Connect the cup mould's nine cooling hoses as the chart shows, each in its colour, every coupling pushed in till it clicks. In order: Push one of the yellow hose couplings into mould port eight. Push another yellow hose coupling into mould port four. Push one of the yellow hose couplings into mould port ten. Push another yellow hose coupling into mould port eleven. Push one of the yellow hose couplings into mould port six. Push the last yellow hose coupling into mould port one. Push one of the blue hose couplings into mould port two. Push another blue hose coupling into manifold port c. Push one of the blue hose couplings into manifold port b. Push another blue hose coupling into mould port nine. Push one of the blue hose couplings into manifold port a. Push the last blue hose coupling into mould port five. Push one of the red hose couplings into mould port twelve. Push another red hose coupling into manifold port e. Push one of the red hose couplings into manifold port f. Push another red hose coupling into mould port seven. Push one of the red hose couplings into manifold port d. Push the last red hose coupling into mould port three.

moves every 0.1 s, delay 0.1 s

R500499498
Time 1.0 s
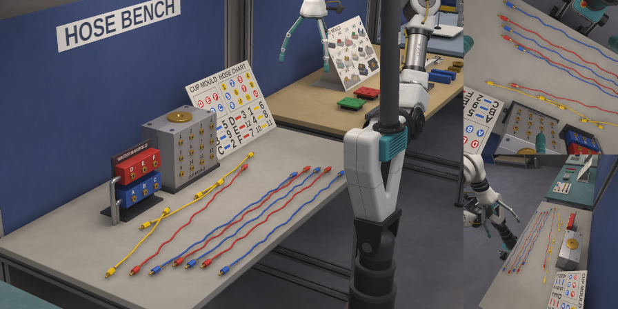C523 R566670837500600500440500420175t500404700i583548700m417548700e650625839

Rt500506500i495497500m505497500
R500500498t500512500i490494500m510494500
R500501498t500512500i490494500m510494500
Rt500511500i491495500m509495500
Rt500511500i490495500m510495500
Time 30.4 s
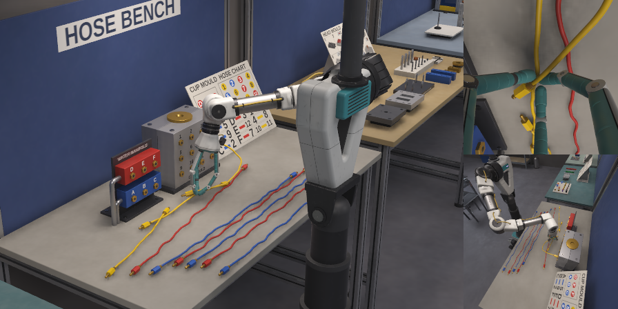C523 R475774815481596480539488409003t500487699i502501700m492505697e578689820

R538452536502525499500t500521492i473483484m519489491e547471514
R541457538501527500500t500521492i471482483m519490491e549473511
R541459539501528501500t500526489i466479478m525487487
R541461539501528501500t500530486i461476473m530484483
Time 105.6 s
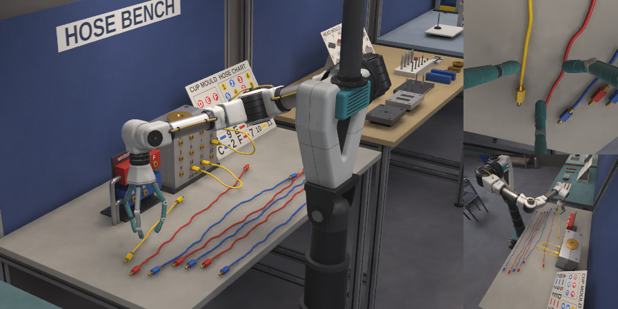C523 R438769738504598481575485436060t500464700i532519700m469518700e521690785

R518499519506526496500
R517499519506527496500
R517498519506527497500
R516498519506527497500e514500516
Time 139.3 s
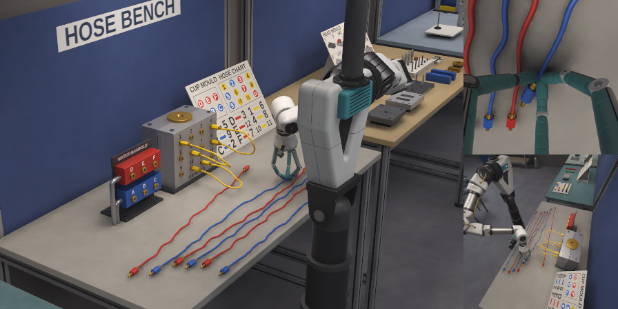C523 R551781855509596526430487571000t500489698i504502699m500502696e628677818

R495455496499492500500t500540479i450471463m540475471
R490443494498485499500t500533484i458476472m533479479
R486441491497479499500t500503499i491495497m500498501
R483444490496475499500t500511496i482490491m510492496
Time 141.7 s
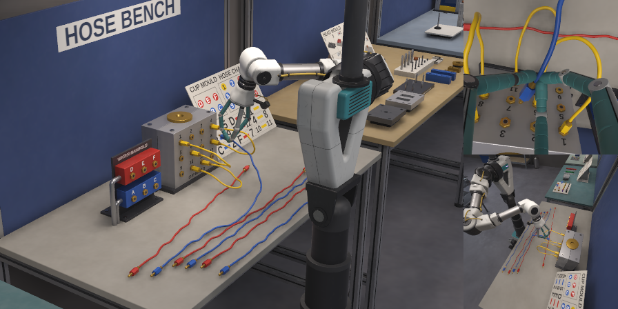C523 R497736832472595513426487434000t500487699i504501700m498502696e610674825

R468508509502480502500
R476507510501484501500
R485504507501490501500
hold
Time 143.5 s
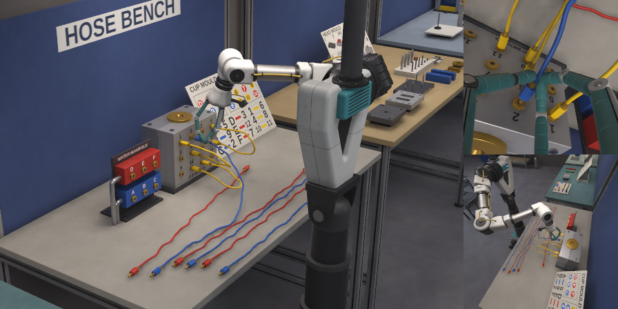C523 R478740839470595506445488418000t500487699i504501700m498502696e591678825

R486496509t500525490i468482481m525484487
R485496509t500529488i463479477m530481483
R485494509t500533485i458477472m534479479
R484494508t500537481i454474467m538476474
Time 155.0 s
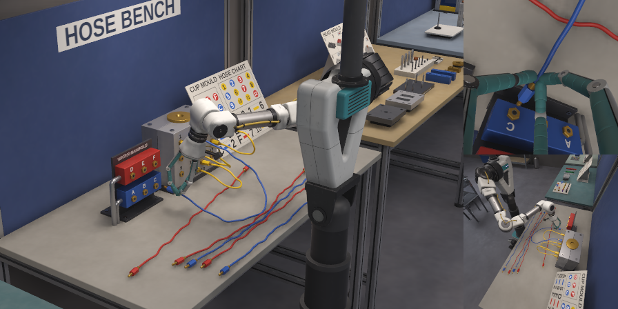C523 R458766794468594507445488417000t500488698i502502700m497502696e570702811

hold
R493499502498498496500
R487499505495496493500
R482498507495496493500
R483499507
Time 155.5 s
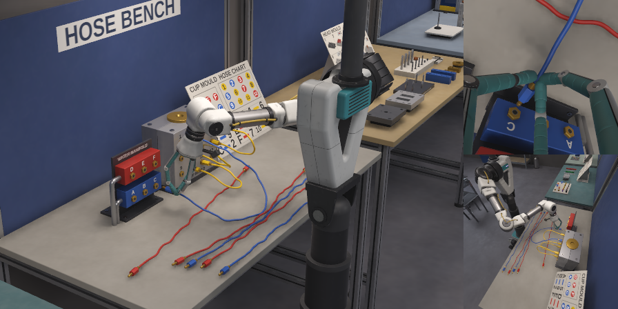C523 R455766795473596503447487416000t500488698i502502700m497502696e565700810

R486498507
R489498506
R489498507
R488498507
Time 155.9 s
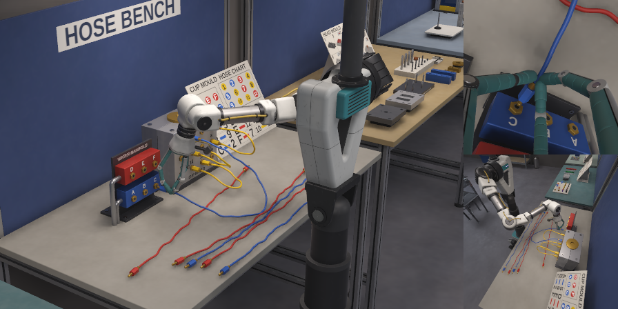C523 R452766797474597501447487416000t500488698i502502700m497502696e561699810

R488498507
R486497508t500522491i470482482m520488490
R485496510t500527489i465479478m525485486
R485496510t500531486i460476473m531482482
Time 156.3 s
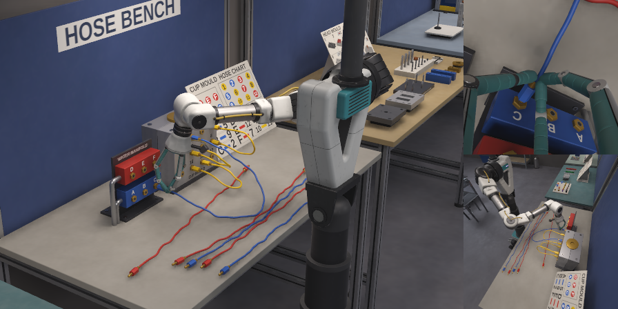C523 R449766799475597501447487416000t500488698i502502700m497503696e558698809

R485495512t500535483i456474468m535479478
R484495512t500539480i451471463m539476473
Rt500542478i447469458m543474469
Rt500542478
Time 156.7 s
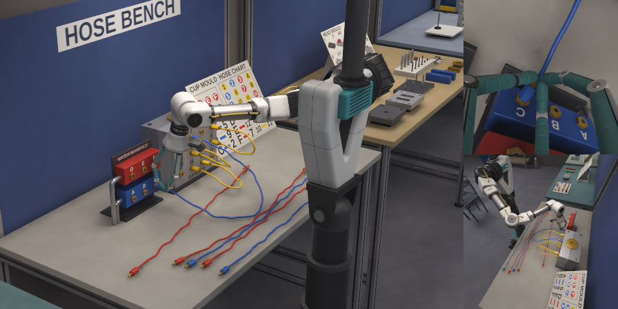C523 R448766800476597500447487416000t500489698i502502700m498503695e555697808

R491497506
R494497503
R497498501
R499499499
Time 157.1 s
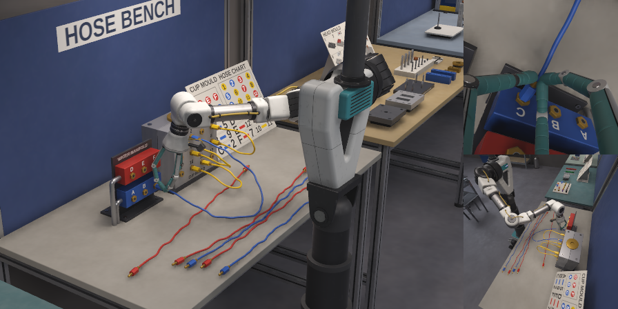C523 R448766800476597501447487416000t500489698i502502700m499503695e556697808

R500498499
hold
hold
hold
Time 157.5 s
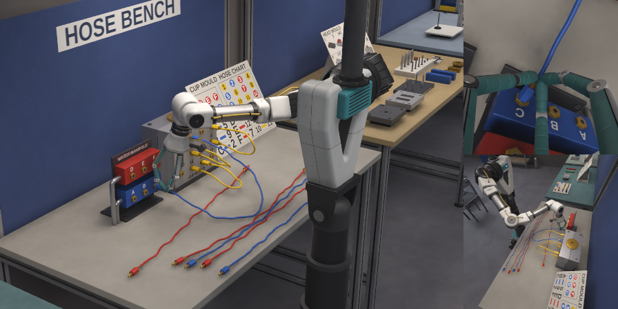C523 R448766800475597501447487416000t500489698i502502700m498502695e557698809

hold
R503488496t500537482i453472465m537477475
R511478491500499500500t500513493i480488485m513491492
R524468482501494499500t500485501i516508498m482509503
R536465473501488498500t500476502i529516500m471516505
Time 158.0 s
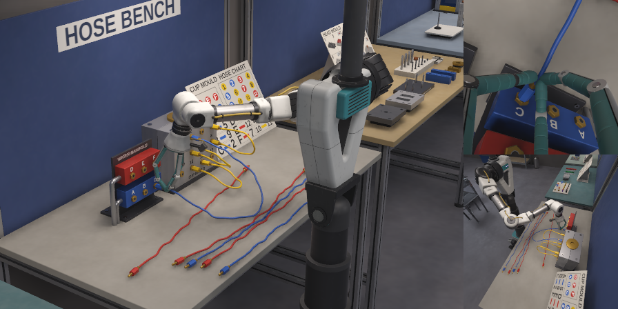C523 R449764799475597501447487416000t500488697i503502699m497502695e559697810

R545470467501481498500t500473504i529519502m473518505
R544484465501477497500t500488501i516510502m486509502
R538495465501474496500i504503500
R532500462501473496500m499500500
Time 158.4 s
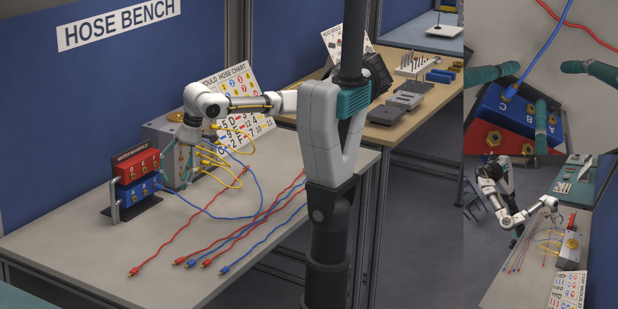C523 R460755791476597499461489409060t500463700i531518699m469518700e566695814

R525503459500473497500
R518505455500473497500
R512507453500473498500
R508508451500473498500
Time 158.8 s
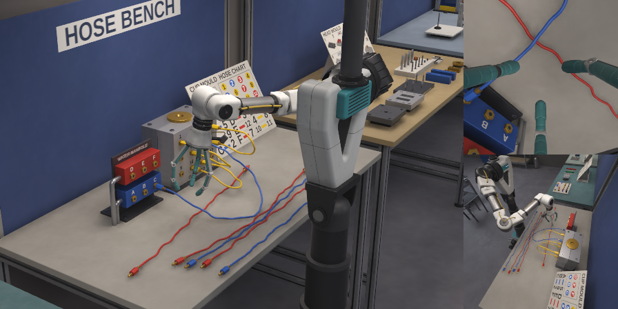C523 R469757777481598493490491401060t500463700i531518699m469518700e568695814

R505509449499472499500
R504509448499472499500
R503509448499472499500
R503509448499473500500
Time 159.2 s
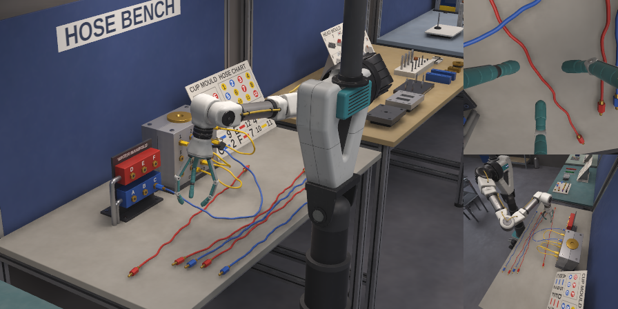C523 R471759764484598488516491402060t500463700i531518699m469518700e564696812

R503509448498473500500
R503509448498473501500
R503509448497473501500
R503510448497473502500
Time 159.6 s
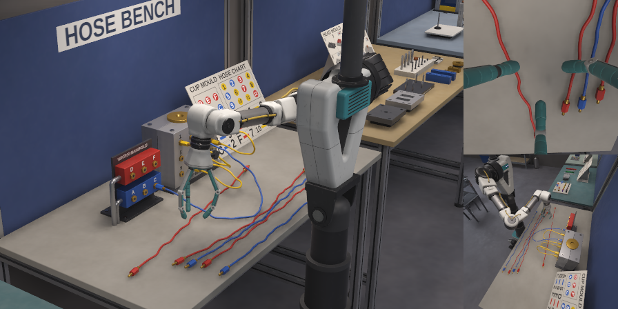C523 R472762748489598483543489410060t500463700i531518699m468518700e558698809

R503510448497473502500
R503510448497473502500
R503509450497474502500
R503508453497476502500
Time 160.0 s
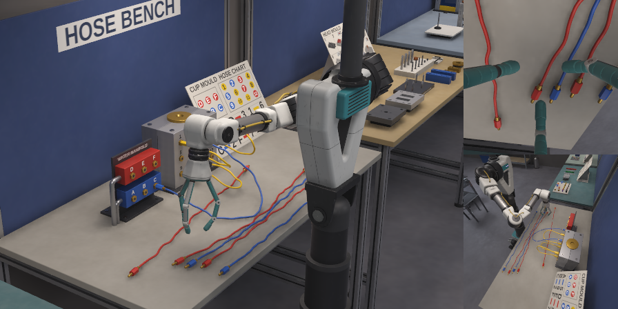C523 R473765733493597478566488426060t500463700i531518699m468518700e551701804

R504507461497480502500
R503505470497485502500
R503503481
R501501489499495501500
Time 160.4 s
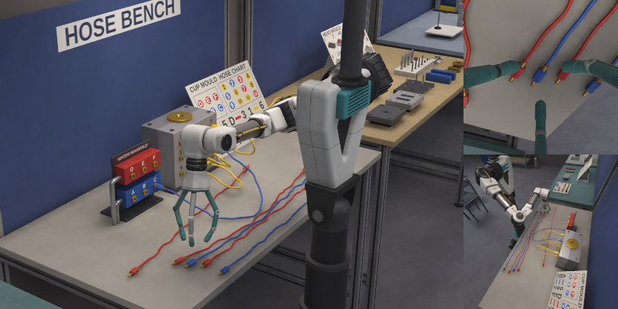C523 R474768719497596473582487445060t500463700i531518699m468518700e546702799

hold
R500499497
hold
hold
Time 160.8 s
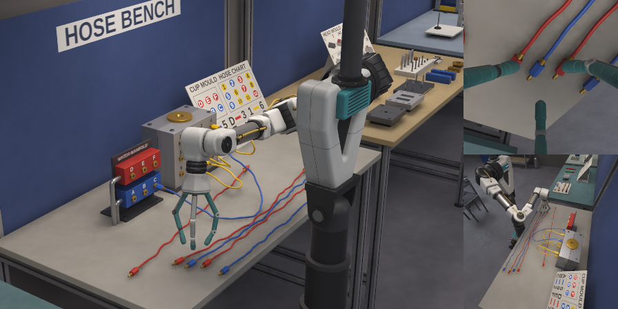C523 R475768718497596472584488447060t500463700i531518699m468518700e545703798

R503510497t500506500i495497500m505497500
R505521495500501500500t500511500i490494500m510494500
R506531494t500512500i490494500m511494500
R506533495t500506498i493496498m507496498
R504529496t500520494i476486491m524486491
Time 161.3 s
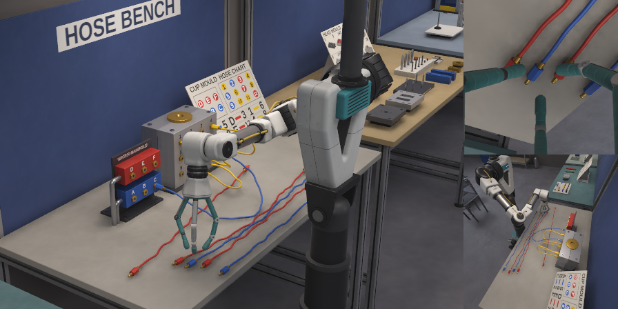C523 R475773717497596472584487447040t500474700i523513699m477513700e546705797

R502523498t500503499i497498499m504498499
R501514498t500514496i483490494m518490494
Rt500491504i512507505m488507505
Rt500492503i510506504m489506504
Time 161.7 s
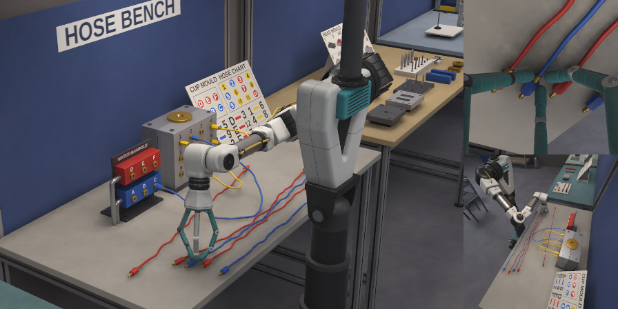C523 R476781716497596472584487447011t500486696i509505695m491505696e548708796

Rt500489504i515508506m485506505
Rt500495501i505503501m494503501
Rt500496501i505502501m499500500
Rt500501501i500499501m504498499
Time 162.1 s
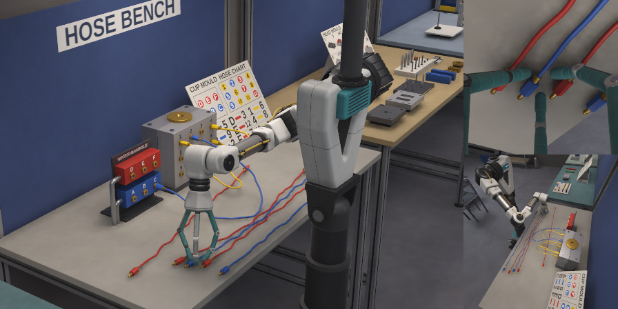C523 R476781716496596472584488447031t500479699i517511699m479512700e548708796

R500502499t500504501i498498501m505497500
R500503499t500504500i497498501m505497500
Rt500506500i496497500m505498500
Rt500505500i497497500m505497500
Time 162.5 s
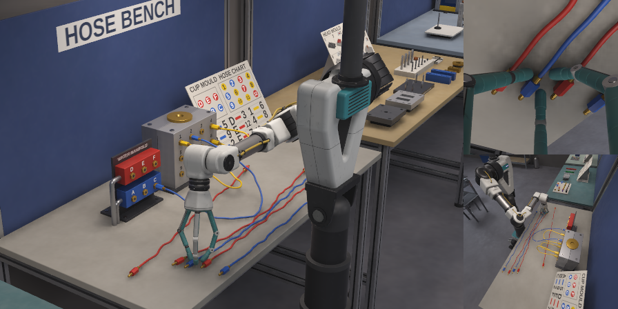C523 R476781716496596472584488446021t500484699i514509699m485508700e548708796

R501503498t500505500i497497500m505497500
Rt500499500i497497500m500499499
R502503498i497498500
Ri497498500
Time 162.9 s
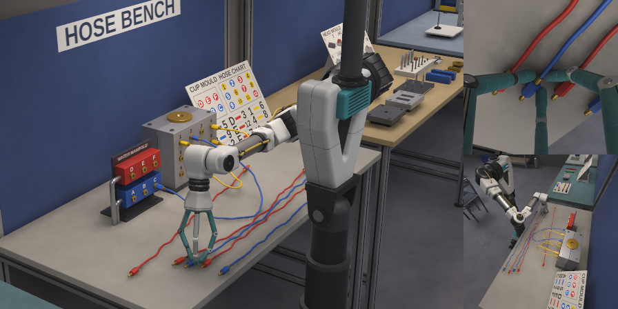C523 R476781716496596472584488446016t500486699i510506699m486508699e548708796

Ri497498500
Ri497498500m499500500
Ri496498500
Ri496497500
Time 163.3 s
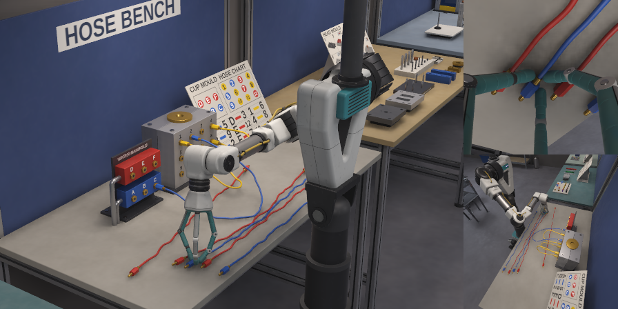C523 R476781716496596472584488446014t500485699i507505699m485508699e548708796

Ri496497500
R501500499i496497500
R501489499500501500500i495496500
R500476502500502500500i495496499
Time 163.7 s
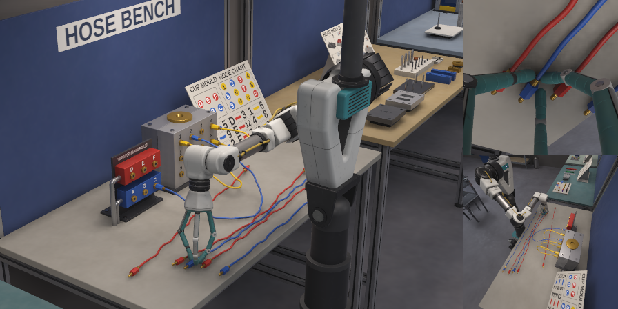C523 R476781716496596472584488446013t500484699i504503700m485508699e548708796

R494466511500509500500i498498499m501500500
R489465522500516500500t500517494i480488489m520489492
R485473530501522500500t500527489i469481481m533481485
R483481535501525500500t500521492i475484486m522487490
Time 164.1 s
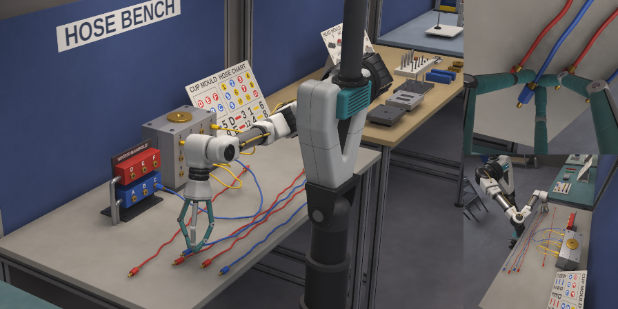C523 R474772721493596473576488436002t500487698i500501699m493504696e549705799

R481488536500526500500t500522491i473483484m521488489
R481491536500527501500t500527489i467480480m526485486
R481493537499527501500t500531486i463478475m531482482
R483493537500527501500
